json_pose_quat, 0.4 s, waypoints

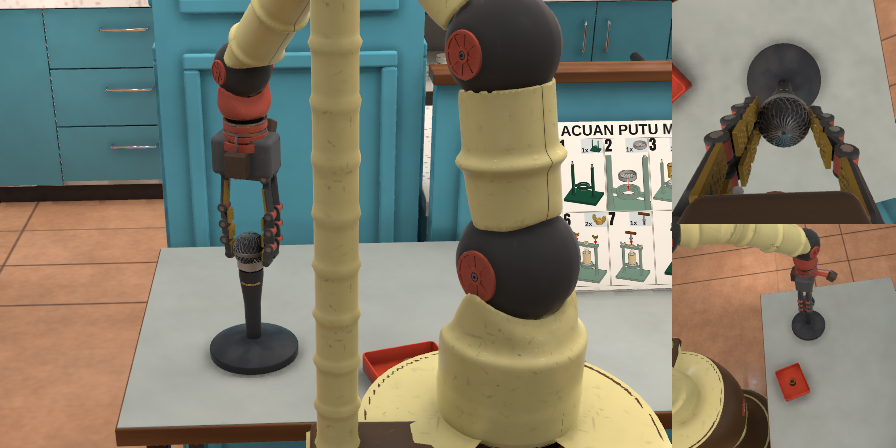R 473 320 186, 0 0 -100, 29 96 0, 50. Camera -925 199 855, 91 -1 -41, -1 -100 0
{"arm": {"position": [0.473, 0.320, 0.186], "rotation": [0.002, 0.149, 0.989, 0.000], "gripper": 0.050}}

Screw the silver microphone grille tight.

{"arm": {"position": [0.474, 0.321, 0.186], "rotation": [0.002, 0.457, 0.890, 0.002], "gripper": 0.042}}
